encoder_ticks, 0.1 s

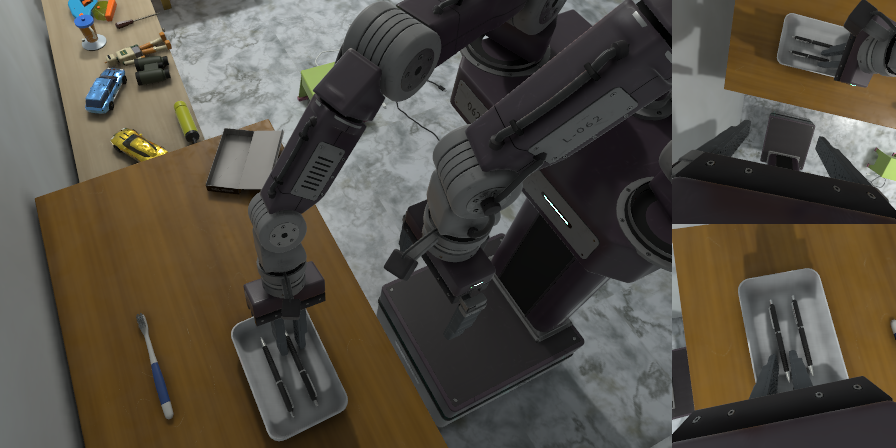R joints -17 75 63 26 33 86, 550 31 778, 12 29 -95, 99 -1 12, 20. L joints -14 20 121 0 39 14, 367 111 968, 0 0 -100, 0 -100 0, 110. Torso joints 680. Camera 605 312 1598, -23 -47 -85, -90 43 0
1851,2899,2762,2345,2427,3026,20,1888,2279,3420,2048,2494,2208,110,680

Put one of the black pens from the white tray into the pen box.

1851,2899,2762,2345,2427,3026,6,1888,2279,3420,2048,2494,2208,110,680
